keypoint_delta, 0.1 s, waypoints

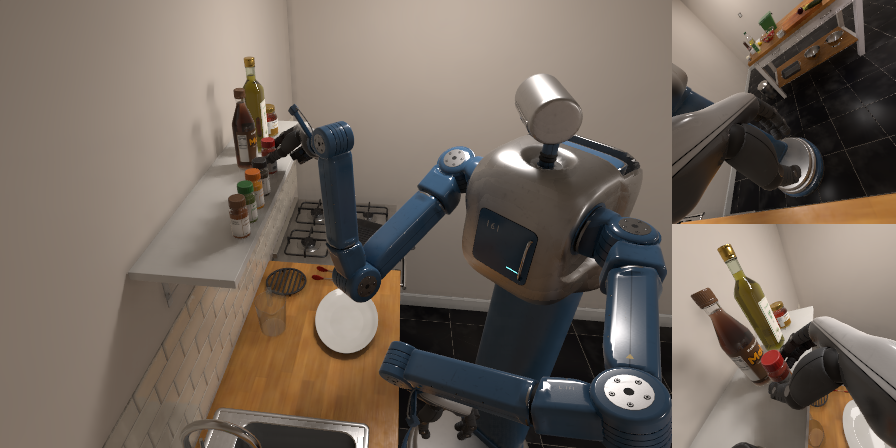R -191 577 1217, -80 57 18, 21 -2 98, 39, tips 23 35 177, 33 95 178, 9 95 178, -14 61 80, -31 59 72. L 267 1079 662, 0 100 1, -100 0 -9, 66, tips 21 -23 177, 33 -110 178, 9 -111 178, -14 -57 94, -31 -55 85. Camera 1353, 0 56 83, 100 0 0

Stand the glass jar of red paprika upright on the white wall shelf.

R500500500498500493501500507t499496500i500505500m500506500r500499501l501499501 L500500500505500500496500498t500499500i500500500m500501500r500500500l500500500
